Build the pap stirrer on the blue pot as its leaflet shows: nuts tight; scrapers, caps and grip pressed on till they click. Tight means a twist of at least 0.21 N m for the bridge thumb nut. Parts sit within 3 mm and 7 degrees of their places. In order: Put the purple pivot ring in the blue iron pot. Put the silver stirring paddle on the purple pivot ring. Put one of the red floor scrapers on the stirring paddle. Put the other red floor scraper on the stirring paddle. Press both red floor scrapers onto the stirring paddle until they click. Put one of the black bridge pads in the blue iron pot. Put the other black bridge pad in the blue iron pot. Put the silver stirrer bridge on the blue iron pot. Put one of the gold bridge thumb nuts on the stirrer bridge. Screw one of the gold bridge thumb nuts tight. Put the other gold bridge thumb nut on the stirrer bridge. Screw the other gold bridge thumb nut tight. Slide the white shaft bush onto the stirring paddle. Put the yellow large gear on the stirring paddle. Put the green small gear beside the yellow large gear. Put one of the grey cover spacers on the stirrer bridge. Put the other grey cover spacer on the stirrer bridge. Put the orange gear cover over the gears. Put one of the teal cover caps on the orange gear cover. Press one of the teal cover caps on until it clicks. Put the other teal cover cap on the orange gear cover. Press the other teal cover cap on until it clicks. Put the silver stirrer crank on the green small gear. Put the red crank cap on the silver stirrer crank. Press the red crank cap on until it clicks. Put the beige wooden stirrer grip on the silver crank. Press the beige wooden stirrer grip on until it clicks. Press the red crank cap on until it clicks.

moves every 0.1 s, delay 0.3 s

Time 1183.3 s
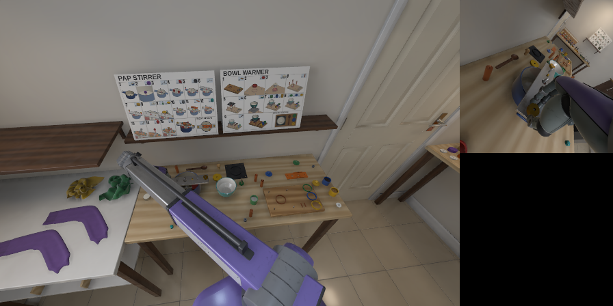C543 R409691402500600500598500518021t514529622i524565623m506564622r492528564l483531556e402637378

Rt500500499i500502500m500502500r500500499l500500499
Rt500498500i500504500m500504500
Ri500502500
Rt500498500
Rm500501500r500500503l500500502
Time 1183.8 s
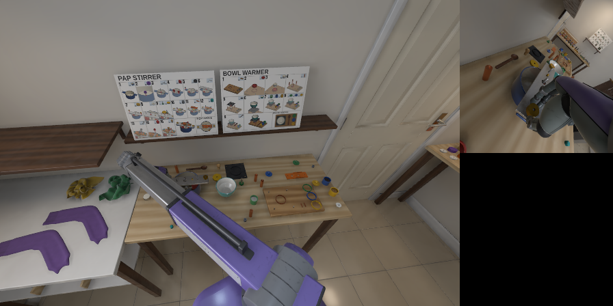C543 R409691402500600499598500518025t515527622i524567623m506566623r492528565l483531556e401637378

R501499500500497500500i500501500m500501500r499501506l500500509
R501499500500480500500l500500507
R501499499500460500500m501501500r499502507l500500505
R502498498500451500500r500500505l500502507
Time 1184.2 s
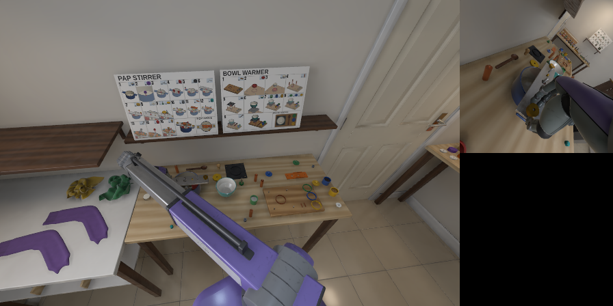C543 R409691402500600499598500518029t514525622i524568623m506569623r493528566l483531557e401638378

R502498499500449501500r500500504
R502498500500448501500t501500500r500501503l500501505
R502498499501448501500
R502498499501448501500r500501501l500501502
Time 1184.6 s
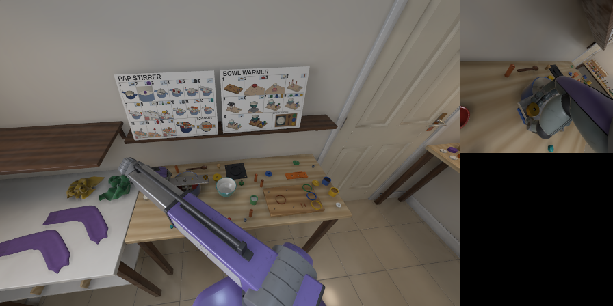C543 R409691402501600498574500567030t514525622i524570623m507570623r492530574l482531566e408637368

R501498499501448501500r500501501l500501502
R502498500500449502500
R502499500500449502500
R502498500500448502500
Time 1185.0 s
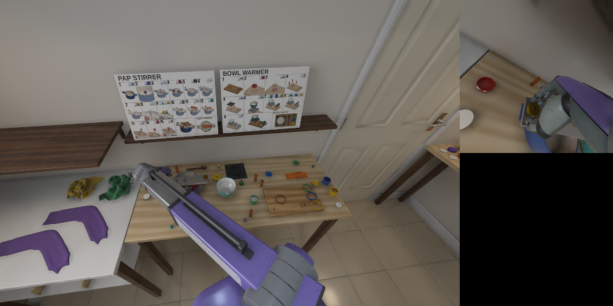C543 R409691402502600499508501600030t515525622i524570623m507570623r492531577l482532569e426637359

R502498500500448502500
R502498501500449502500
R501498501500449502500
R501498501499448502500
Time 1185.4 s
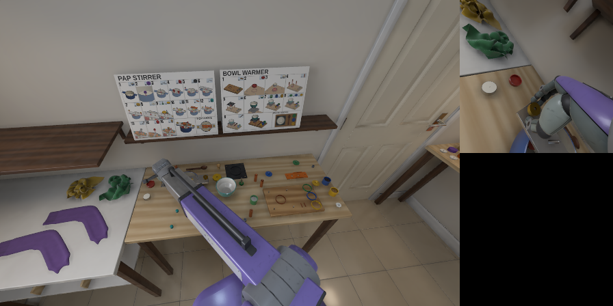C543 R409691402502600499438502579030t515525622i524570623m507570623r492532578l482532570e443637363

R501499500499448501500
R501499501499449501500
R501498501499452501500
R501497500498469501500
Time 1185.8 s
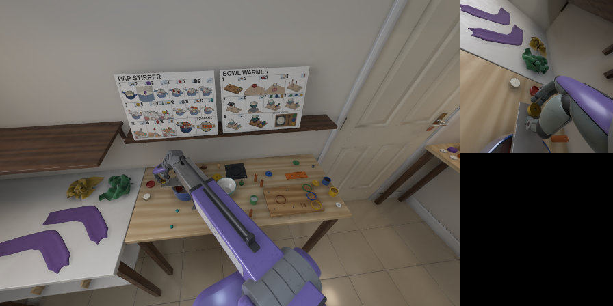C543 R409691402502600500401501516030t515525622i524570623m507570623r492532578l482532570e451637378

R501498500498488501500
hold
hold
R501498500500500500500t500502500m500499500
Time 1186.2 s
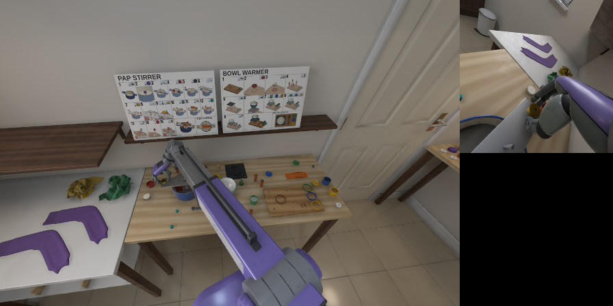C543 R409691402501600500407501462030t515525622i524570623m507570623r492532578l482532570e447637395

Rt500505500i499497500m500496500
hold
Rt500504500i500497500m500496500
Rt500499500i500497500m499500500
Ri500496500
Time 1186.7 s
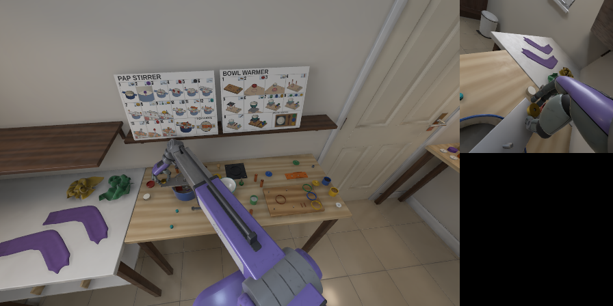C543 R409691403500600500408500462027t515527622i524569623m507569623r492532578l482532570e447637396

R501499499500503500500i500496500
R501499499500521500500t500504499i500499500m500498500
R502499499500540500500t501509498i499498499m500496499r500499496l501499498
R502499499501550500500l501499496
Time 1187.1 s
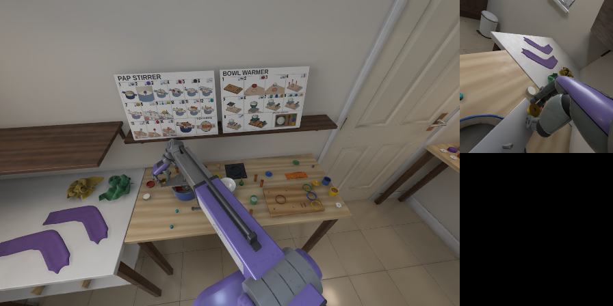C543 R408691403500600500407500462024t515527622i524565623m506567623r492532578l482532570e447637396

R501498499501551500500t502509498i499496499m500496499r500499496
R501498499501551500500t502509497i499494498m500495498r500499496l502499496
R501499499501552500500t502510497i499493499m500494498r500499496l502500496
R501498499502552500500t502511496i499492498r500499496l501500496
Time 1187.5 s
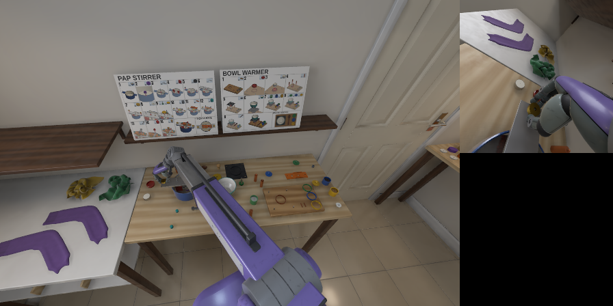C543 R409691402501600499402501517021t514530622i523566623m506566623r492531575l482532567e451637384

R501498499502551499500t502512496i499491498m500493497r500499496l501499496
R501499499501551499500r500499496l500499496
R501498499501551499500r500499496
R501498499501552499500r500499496l500500498
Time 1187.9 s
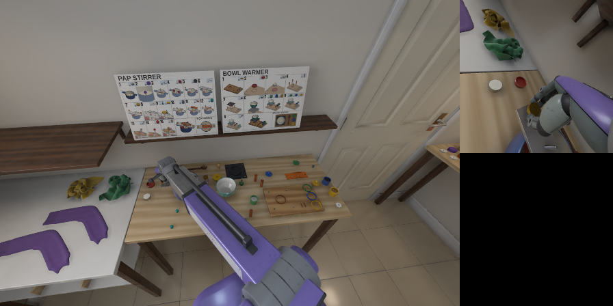C543 R409691402501600498439502579020t515531621i524566623m506565623r492530571l484531562e447637366

R501498500502552499500t502512496m500494498r500499496l500501498
R501498500501552499500
R501498500501552499500
R501498500500552498500t502513496r500501498
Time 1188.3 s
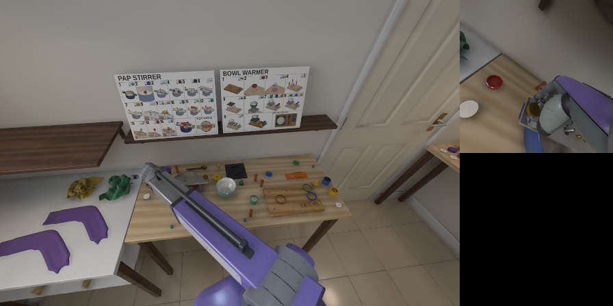C543 R409691402500600498508502600020t515531621i524566623m506565622r492528567l483530558e432637358

R501498500500552498500
R501498500500552499500
R502498500500548499500
R502498500499531499500
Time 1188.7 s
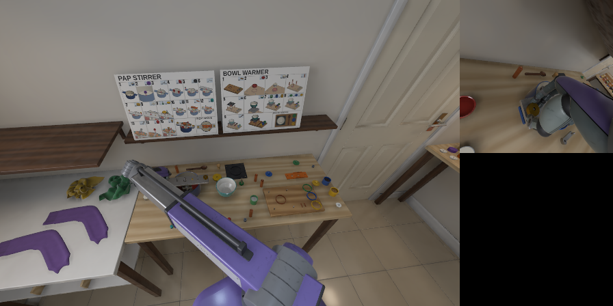C543 R409691402500600499574501567020t515530621i524565623m506564622r492528565l483531557e413637364

hold
hold
hold
Rt502507498i499497499m500498499
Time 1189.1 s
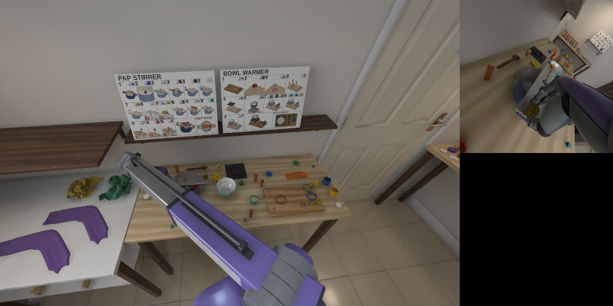C543 R409691402500600500598500519020t515530622i524565622m506564622r492529565l483531557e402638377

Rt499500500i500501500m500501500r500499500
Rt500499500r500499500
Ri500501500m500501500r500501500
Rt500500499i500501500m500501500r500501500
Ri500502500m500502500
Rt500499500m500503500
Rt500499500m500502500
R501499500500489500500t500499500
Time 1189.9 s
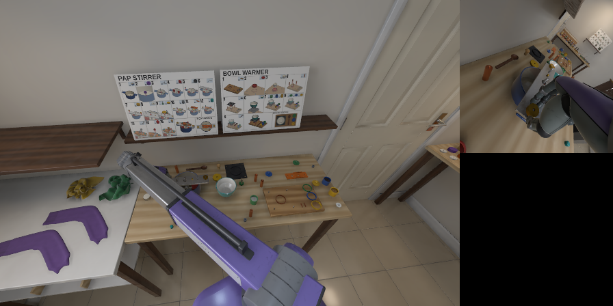C543 R409691402500600499598500518024t514527622i524566622m506565622r493529565l483531557e401637378

R501499500500470500500
R502499499500455500500m500501500r499500503l500500502
R502498498500449501500i500501500r499501507l500500508
R501498499500448501500i500502500m500502500r499501505l499500505
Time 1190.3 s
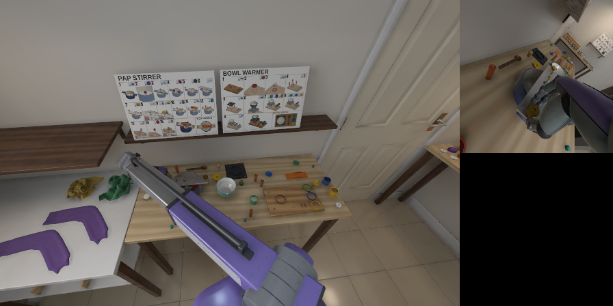C543 R409691402500600499596500529027t514526622i524568622m506568622r493529565l483531557e402638376

R501498499501448501500m500502501l499501508
R502499500501448501500m500501501r500501503
R502498499501448501500
R501498499500449501500t501499500r500501503
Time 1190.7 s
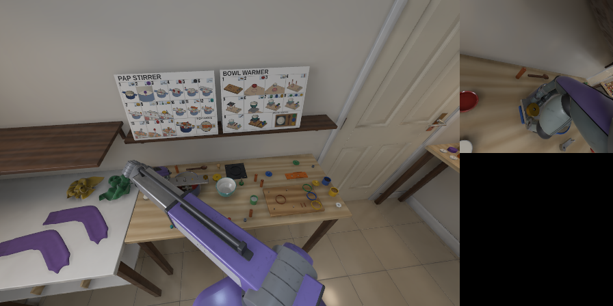C543 R409691402501600498552501585029t514526622i524569622m506569622r492530571l482531563e414637363

R502498499500448502500r499501503l500501502
R502498500500449502500l500501502
R502498500500449502500r500500502
R502499501500449502500r500500502l501500501
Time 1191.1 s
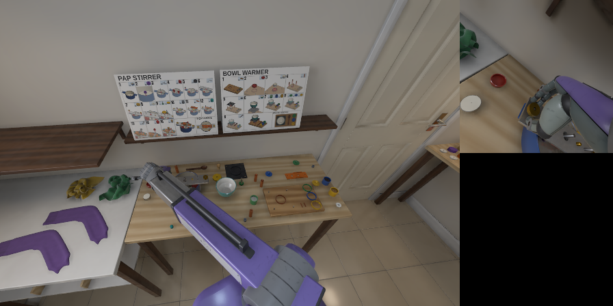C543 R409691402502600499481502598030t515525621i524570622m506570623r492531575l482532567e433637359

R502499501500448502500r500500501l501500501
R501498501500448502500
R501498501499449502500l500500501
R501498501499448501500l500500501
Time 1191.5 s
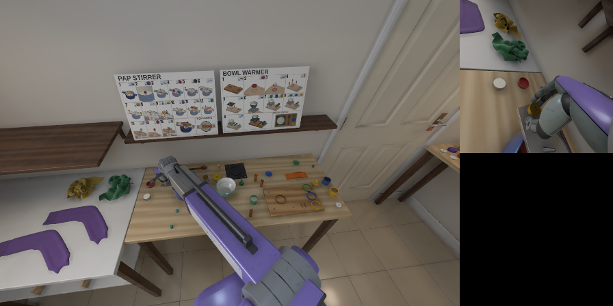C543 R409691402502600500419502559030t515525622i524570622m506570623r491531578l482532569e447637367

R501498500499448501500
R501498500498459501500
R501498500498479501500
hold
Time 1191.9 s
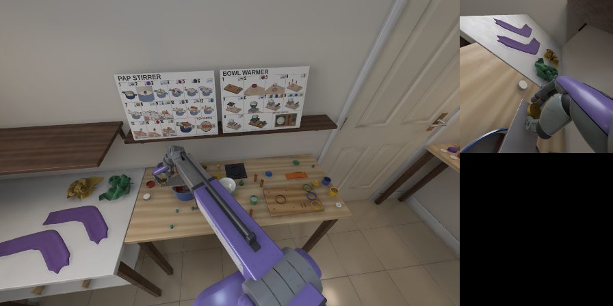C543 R409691402501600501401501489030t515525622i524570622m506570623r491531578l482532570e450637385

hold
hold
R501499500500500500500t500503501m500496500
Rt500504501i500496501m500495500
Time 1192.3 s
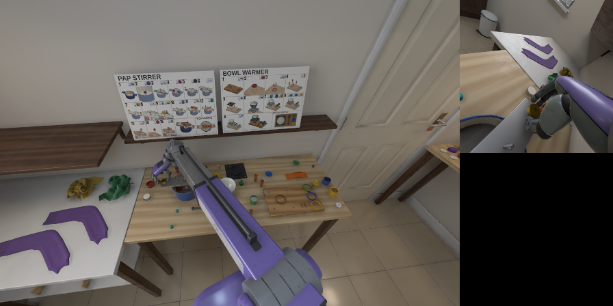C543 R409691402500600500407500462030t515525621i524570622m506570623r491532578l482532570e447637395

Rt500504500i500493500m500495500
Rt500505500i500496500m500499500
Rt500501500i500496500
Rt500505499m500496499
Rt501510497i499495499m500493498r500499496l501500498
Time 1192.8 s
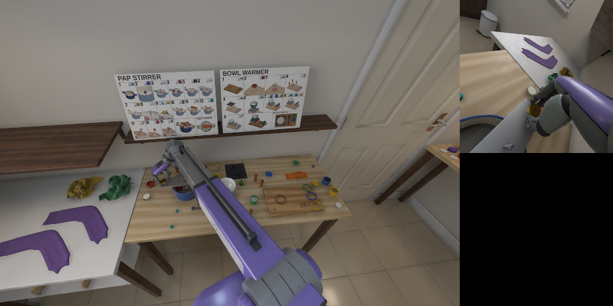C543 R409691402500600500407500462023t515528622i524565623m506566623r491532578l482532570e447637395

Rt501516494i498492498m500490496l502499496
R501499500500511500500r500499496
R501498500500531500500t501516494i499492498m499490496r500499496l502499496
R502498499501546500500m499491497r500499496l501499496
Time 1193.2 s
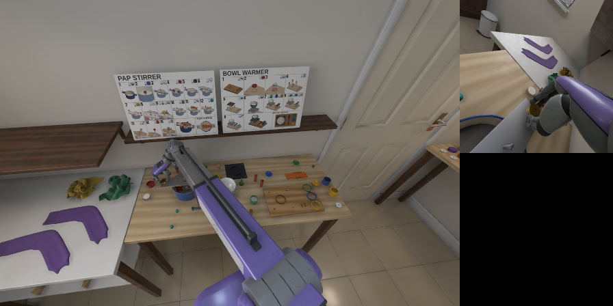C543 R409691402500600500407500462021t515529622i524564623m506566623r491531577l482532569e447637395

R502498499501550500500r500499496l501499496
R502498500501551500500t502515495r500499496l501499496
R502498500501551500500r500499496l501500497
R501498499501552500500
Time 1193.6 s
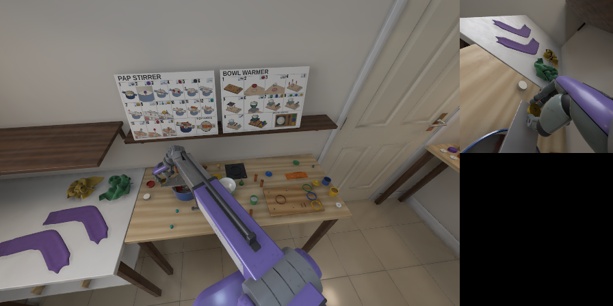C543 R409691402501600499400501509019t515530622i524564623m506565623r491530573l483531563e450637386

R501498499501552499500i498491498r500499496l500501498
R501498499501551499500
R501498499501551499500i498490498r500500496l500501498
R502499500501552499500
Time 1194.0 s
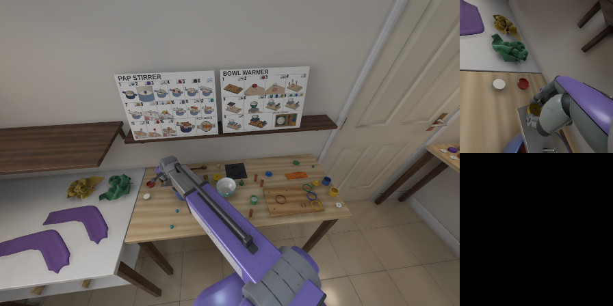C543 R409691402500600498432501574019t516531622i525564623m506565623r492529569l484530559e448637368

R502498500501552498500
R502498500501551498500t500514496r500500497
R501498500501552499500
R502498499500551499500
